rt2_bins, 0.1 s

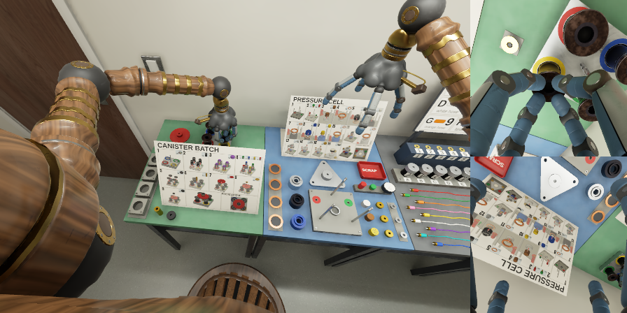R 750 -215 1236, 0 0 -100, 0 100 0, 195, tips 0 -110 179, 109 0 179, 0 109 179, -109 0 179. L 708 277 948, 0 0 -100, 8 100 0, 19, tips 0 20 179, 20 1 179, 1 -19 178, -20 -1 178. Base. Camera 105 22 1715, 54 18 -82, 31 -95 0

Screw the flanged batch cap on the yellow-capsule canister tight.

0 128 128 128 128 128 128 0 128 128 128 128 128 128 128 128 128 128 128 128 128 128 130 129 129 133 222 128 128 128 128 128 128 128 128 128 128 128 128 128 128 128
